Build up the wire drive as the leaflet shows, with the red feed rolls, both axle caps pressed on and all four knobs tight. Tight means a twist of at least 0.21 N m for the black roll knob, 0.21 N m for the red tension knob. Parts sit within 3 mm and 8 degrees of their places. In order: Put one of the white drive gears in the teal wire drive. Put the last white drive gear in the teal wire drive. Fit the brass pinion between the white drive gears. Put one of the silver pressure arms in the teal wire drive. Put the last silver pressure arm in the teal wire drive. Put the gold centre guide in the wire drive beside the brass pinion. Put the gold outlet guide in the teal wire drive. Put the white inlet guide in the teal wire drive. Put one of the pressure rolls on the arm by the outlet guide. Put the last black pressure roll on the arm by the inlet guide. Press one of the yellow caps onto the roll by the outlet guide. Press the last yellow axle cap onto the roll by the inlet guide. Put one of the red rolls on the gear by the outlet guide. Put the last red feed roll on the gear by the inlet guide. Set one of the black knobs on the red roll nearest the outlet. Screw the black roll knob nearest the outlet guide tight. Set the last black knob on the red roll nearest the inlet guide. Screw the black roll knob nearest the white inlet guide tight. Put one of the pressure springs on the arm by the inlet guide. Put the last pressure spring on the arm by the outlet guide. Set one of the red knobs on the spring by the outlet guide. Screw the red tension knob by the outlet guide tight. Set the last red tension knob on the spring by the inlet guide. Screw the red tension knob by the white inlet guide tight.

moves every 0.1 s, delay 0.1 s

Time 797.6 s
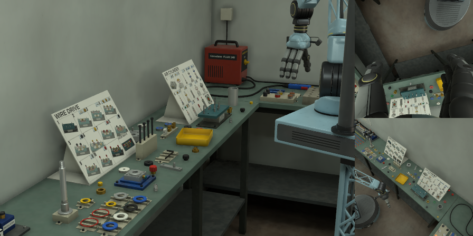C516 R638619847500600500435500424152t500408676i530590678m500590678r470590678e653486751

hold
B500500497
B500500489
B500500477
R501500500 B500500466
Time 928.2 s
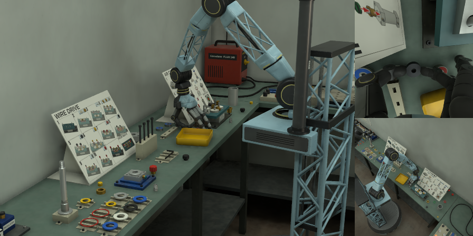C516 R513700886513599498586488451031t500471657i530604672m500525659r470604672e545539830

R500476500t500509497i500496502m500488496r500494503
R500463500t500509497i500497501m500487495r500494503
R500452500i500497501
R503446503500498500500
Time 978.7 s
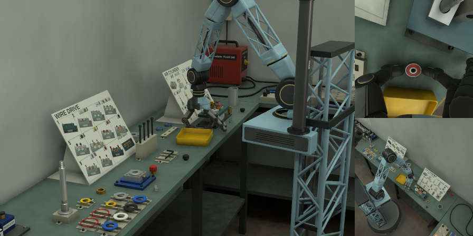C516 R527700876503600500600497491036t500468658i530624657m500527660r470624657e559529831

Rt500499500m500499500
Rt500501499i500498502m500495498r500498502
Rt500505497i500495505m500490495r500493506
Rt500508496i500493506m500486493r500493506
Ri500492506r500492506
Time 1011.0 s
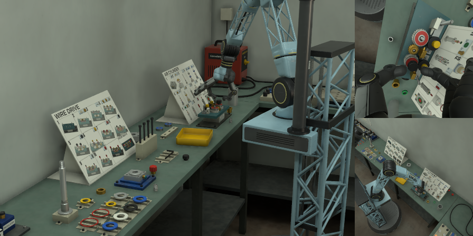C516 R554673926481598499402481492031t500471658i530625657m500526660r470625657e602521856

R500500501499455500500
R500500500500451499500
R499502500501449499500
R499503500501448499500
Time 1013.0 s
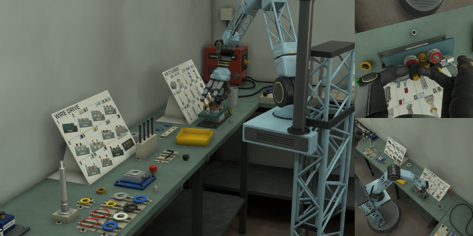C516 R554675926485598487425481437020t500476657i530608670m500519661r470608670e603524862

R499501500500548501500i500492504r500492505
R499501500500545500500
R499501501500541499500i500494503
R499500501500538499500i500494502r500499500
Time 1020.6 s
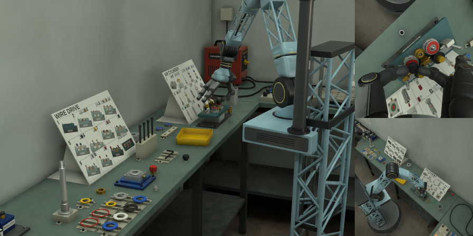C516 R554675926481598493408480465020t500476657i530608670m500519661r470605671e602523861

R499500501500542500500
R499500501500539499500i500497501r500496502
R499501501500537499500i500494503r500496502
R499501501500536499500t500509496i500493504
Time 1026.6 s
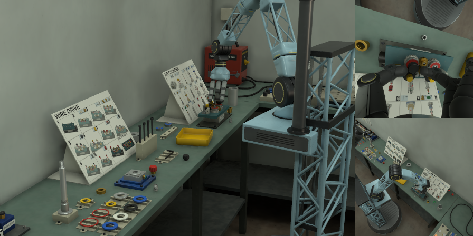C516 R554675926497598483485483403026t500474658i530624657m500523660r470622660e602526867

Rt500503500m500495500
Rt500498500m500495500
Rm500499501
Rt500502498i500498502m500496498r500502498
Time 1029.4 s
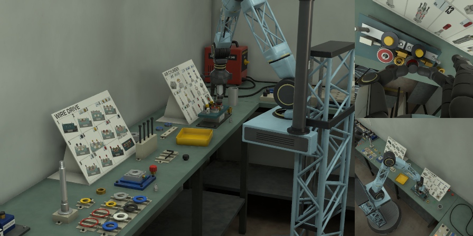C516 R554675926501599512509488599018t500476659i530601674m500517660r470601674e574524839

R501500501498544500500i500497501
R501500500498546501500t500516491i500497501m500479487r500497501
R501500500499547501500e468517491
R501500500499548500500i500498501r500497501
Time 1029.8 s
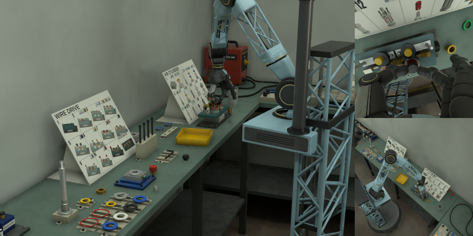C516 R555675926506600506571492570018t500475659i530597675m500517660r470597675e562529836

R500500500500549500500
R500500500500549500500
R500500500500549499500
R500500500500548498500
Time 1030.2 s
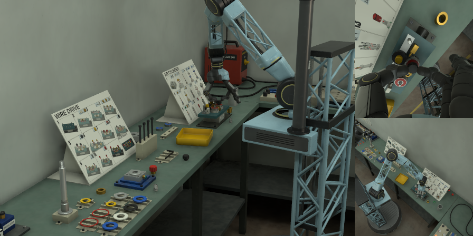C516 R555675926508600499599492494018t500476659i530596676m500517660r470595676e545540832

R500501499499548498500
R500501499499545498500t500508496m500487493
R500501498499539498500t500501500m500498499e478523499
R499500497499522499500t500499500m500500499
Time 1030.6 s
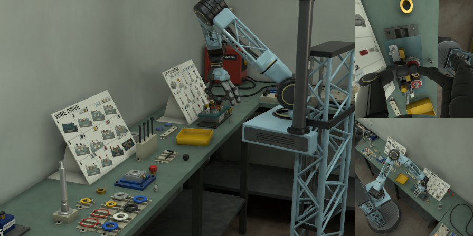C516 R555675926508599493574489434018t500476659i530596676m500518661r470595676e534550831

R499499498500496500500t500499500
R500497500501473501500t500498500m500501500
R501496500501459501500m500501500
R500496501501454501500t500495500i500504498m500505500r500504498
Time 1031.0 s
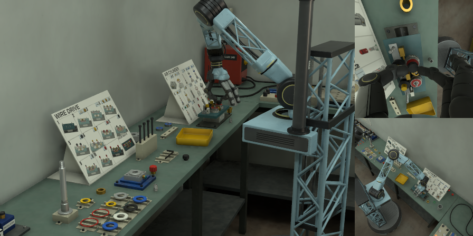C516 R555674926509600496591490459021t500475658i530596676m500519661r470595676e539545830

R500498500500453501500t500495500i500515492m500508500r500515492
R501499500500453501500t500497499i500517491r500517491
R501500501500453501500i500516490r500516490e527480505
R500500500500453501500i500515489r500514490
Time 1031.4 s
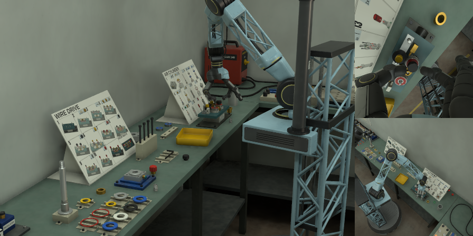C516 R555674926508600502595492530032t500471658i530612667m500526661r470611667e551535832

R499502500499455502500i500512491m500500499r500513490
R500504500498458503500t500502500i500509493m500498499r500510492
R501506501497463503500t500506501m500495500
R500507500496468503500t500505501m500495500
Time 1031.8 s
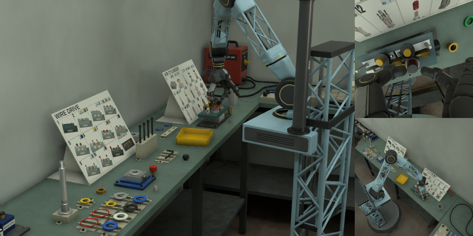C516 R555676926503600503557496582029t500473657i530624657m500525660r470624657e563529839

R500504500497479503500m500495500
R501502501t500498500m500495500
R501501501500499500500m500495500
R501501501t500500499m500498499
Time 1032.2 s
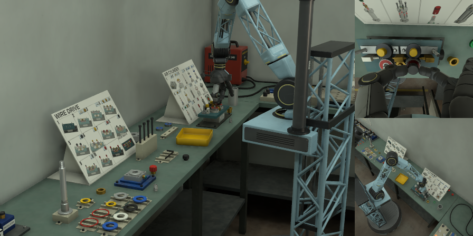C516 R554677926500600501540499592023t500473658i530625657m500520661r470624657e567528842

Rt500507497i500497502m500491495r500496504
Rt500512494i500494505m500484490r500493506
R500500500500501500500t500515493i500492506m500480488r500493506
R500500500500510500500t500514494i500492506m500481489r500492506
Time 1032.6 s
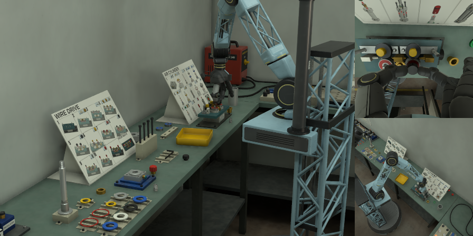C516 R554677926500600500541499591021t500474657i530619661m500518659r470619662e567529842

R500500500500523500500t500515494i500492506m500479489r500492506
R500501500500535500500t500515493i500492505r500492506
R501501500500543500500i500492505r500492505e478510490
R501501500500543500500i500492505r500492505
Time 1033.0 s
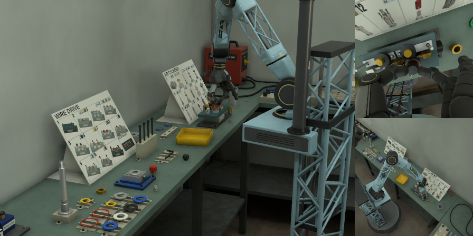C516 R555676926500600500578500562020t500475658i530609668m500519660r470610668e560531839

R501502499500538500500i500492505r500492505
R501502499500525500500i500492505m500478488r500492505
R500502499500511500500i500491504m500479488r500493504
hold
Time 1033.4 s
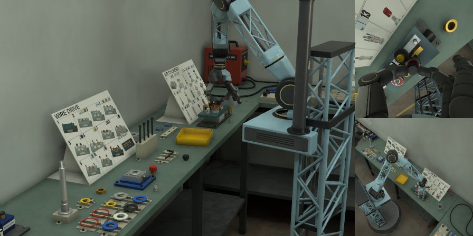C516 R555676926500600500596500528019t500476657i530600674m500518660r470601674e555534837

Ri500495502
hold
Rr500498501
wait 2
R500502499500509500500
R500502499500517500500
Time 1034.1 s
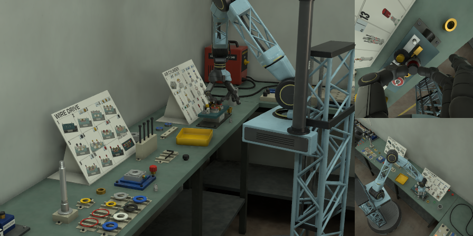C516 R555676926500600500596500527019t500476657i530595676m500518660r470597676e555534837

R500502498500512500500
R500503498500505500500
hold
hold
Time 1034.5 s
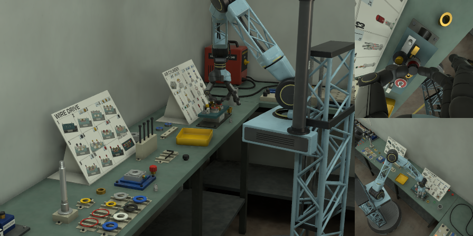C516 R555676927500600501599500513020t500476658i530595676m500519660r470597676e554535836

hold
Rt500507497m500488495
Rt500501500m500499500
Rt500499500m500501500
hold
Rt500498500m500501500
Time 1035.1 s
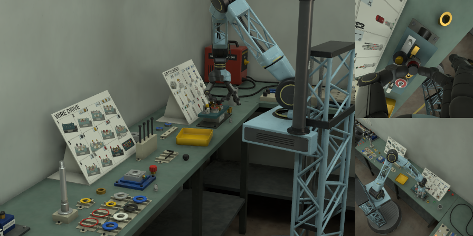C516 R555676926500600501599500513021t500475657i530595676m500520660r470597676e553535836

Rt500498500m500501500
Rt500497500m500502500
Rt500497500
R501497500t500498500
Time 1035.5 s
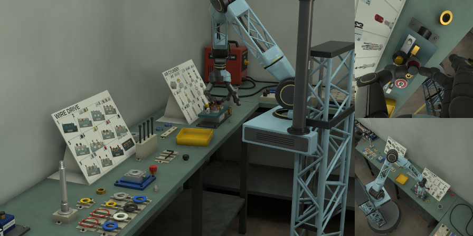C516 R555677926500600501599500512024t500473657i530595676m500521660r470597676e553535836

R501491500t500500501
R498485492500499500500t500498500i500513493m500504500r500512493
R493482480500496500500t500496500i500520489m500507500r500520488
R489485465500492500500t500497500i500520488r500520487
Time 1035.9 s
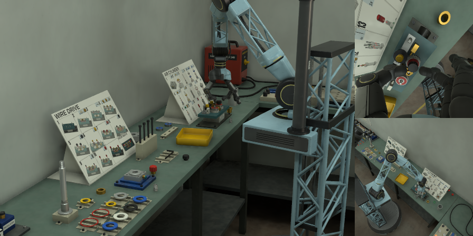C516 R554672924500600500599500514029t500471657i530601673m500524660r470603673e557531830

R485492452500486500500i500517488r500514490e518482465
R483497445499484499500i500511491r500506495
R482500443499484499500i500508494r500508493
R483500443499485500500r500505496
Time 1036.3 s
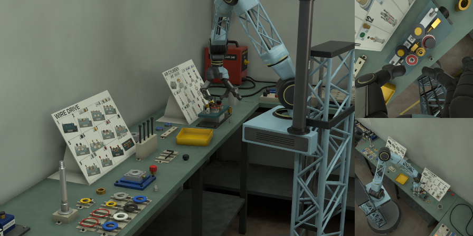C516 R548669906500600501595500531037t500469657i530620661m500529660r470619662e563525818

R483500444500486500500r500505496
R483500445500487500500r500503497
R483500446499487500500
R483500446499486500500r500502498
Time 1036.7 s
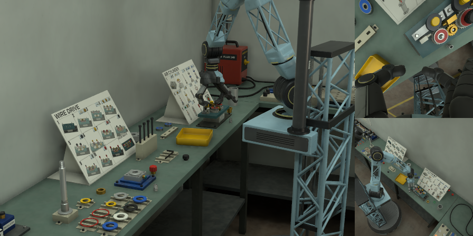C516 R541669881500600501586499551037t500469657i530624657m500529660r470623659e575518806

R483500445499486500500i500500499r500504496
R483500445499486500500
R484500444499486500500i500501499
R483500444499486500500
